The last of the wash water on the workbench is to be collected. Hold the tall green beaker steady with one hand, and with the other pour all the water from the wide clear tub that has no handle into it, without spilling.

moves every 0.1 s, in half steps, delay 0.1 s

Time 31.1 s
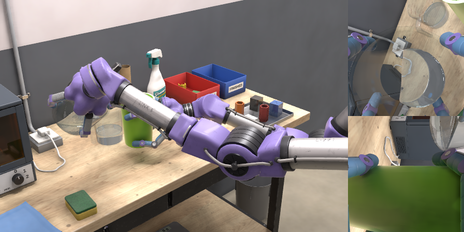C526 R458669576403515483477430567124t500426679i574497681m495569680r432504679 L424634546464558573593521529151t500586678i576498679m500416679r416500679

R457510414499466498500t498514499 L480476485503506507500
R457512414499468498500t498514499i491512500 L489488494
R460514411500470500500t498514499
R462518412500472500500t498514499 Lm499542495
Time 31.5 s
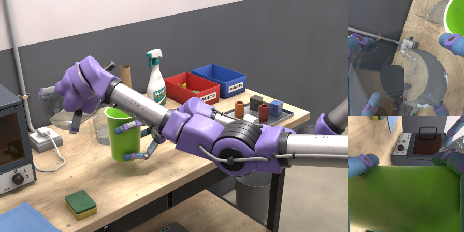C526 R449672556409515462463430561124t500426679i574497681m495569680r432504679 L421631544464556575593524527150t500585678i576497679m501415679r416499679

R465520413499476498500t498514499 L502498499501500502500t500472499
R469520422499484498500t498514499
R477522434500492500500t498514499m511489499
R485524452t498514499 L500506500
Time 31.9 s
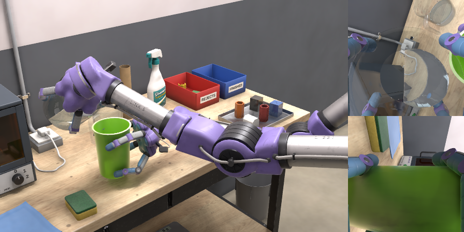C526 R443676538414515450455430556112t500435678i573501681m498567680r449489675 L421631544464556575593524527150t500585678i576497679m501415679r416499679

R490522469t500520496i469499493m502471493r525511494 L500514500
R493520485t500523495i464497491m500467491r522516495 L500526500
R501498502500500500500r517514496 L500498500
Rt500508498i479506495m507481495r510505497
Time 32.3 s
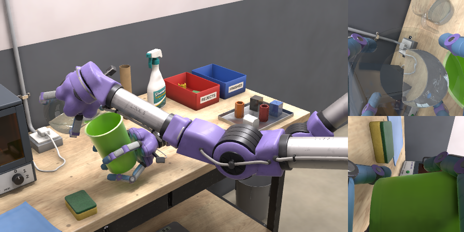C526 R441679535414515450456430556071t500458674i554491675m490548674r474499670 L421634544464556575593524527150t500584678i575497678m501415679r416499679

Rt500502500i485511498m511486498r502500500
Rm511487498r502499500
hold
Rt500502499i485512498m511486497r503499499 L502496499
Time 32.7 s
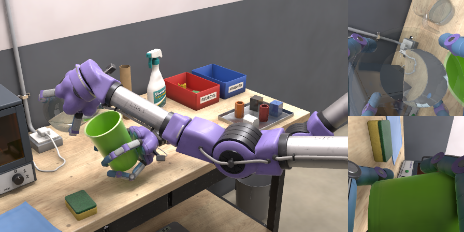C526 R442679535414515450456430556070t500458674i554491675m491548674r474499670 L421633544464556575593524527150t500584678i575497678m501415679r416499679

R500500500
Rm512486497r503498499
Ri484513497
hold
